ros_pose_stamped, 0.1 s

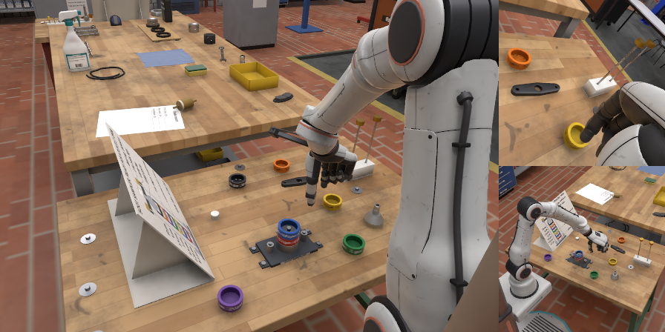R 593 -179 119, -1 1 -100, 62 -78 -1, 46, tips 21 20 177, 21 113 178, 9 62 105, -14 57 93, -30 55 84. Base. Camera -100 295 725, 78 -30 -55, -34 -94 3
pose: {position: {x: 0.5935, y: -0.1791, z: 0.1187}, orientation: {x: -0.944, y: -0.329, z: 0.002, w: 0.007}}
gripper: {position: 0.0465}
thumb: {thumb_x: 0.0213, thumb_y: 0.0198, thumb_z: 0.1767}
index: {index_x: 0.0210, index_y: 0.1131, index_z: 0.1779}
middle: {middle_x: 0.0090, middle_y: 0.0620, middle_z: 0.1055}
ring: {ring_x: -0.0139, ring_y: 0.0569, ring_z: 0.0935}
little: {little_x: -0.0300, little_y: 0.0553, little_z: 0.0843}
base: {forward: 0.0000, left: 0.0000, turn_left: 0.000}

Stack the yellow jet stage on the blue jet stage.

pose: {position: {x: 0.6118, y: -0.2134, z: 0.1089}, orientation: {x: -0.951, y: -0.309, z: -0.002, w: -0.001}}
gripper: {position: 0.0462}
thumb: {thumb_x: 0.0212, thumb_y: 0.0200, thumb_z: 0.1765}
index: {index_x: 0.0209, index_y: 0.1130, index_z: 0.1778}
middle: {middle_x: 0.0087, middle_y: 0.0621, middle_z: 0.1054}
ring: {ring_x: -0.0140, ring_y: 0.0573, ring_z: 0.0933}
little: {little_x: -0.0296, little_y: 0.0553, little_z: 0.0843}
